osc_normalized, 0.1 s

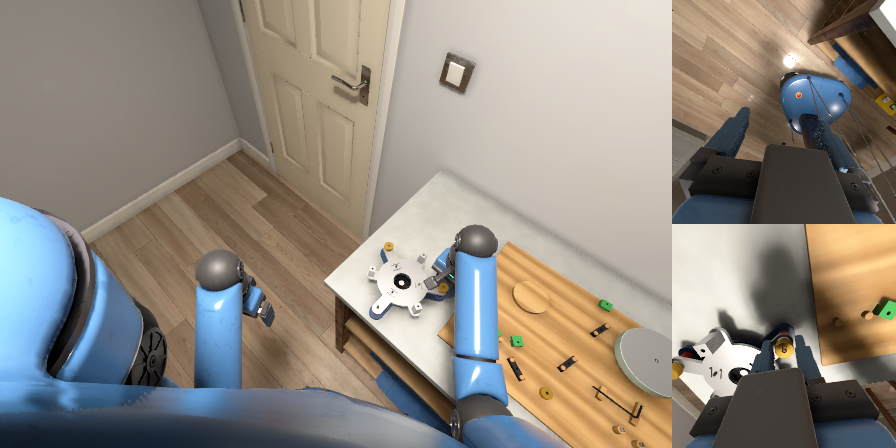R 492 -144 60, 0 0 -100, -49 -87 0, 32. L 264 287 110, 0 0 -100, 0 -100 0, 94. Base. Camera 98 22 836, 53 17 -83, 31 -95 0

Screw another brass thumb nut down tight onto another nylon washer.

[0.000, 0.000, 0.000, 0.000, 0.000, 0.348, 0.32, 0.000, 0.000, 0.000, 0.000, 0.000, 0.000, -1.00, 0.000, 0.000, 0.000]
